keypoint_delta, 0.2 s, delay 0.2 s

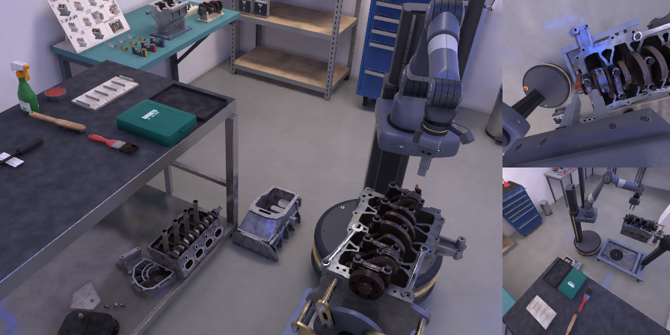R 476 780 1061, 0 100 0, -51 0 -86, 24. Base. Camera 1864, 1 60 80, 100 -2 0

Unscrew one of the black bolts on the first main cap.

R499527498511500492491500508
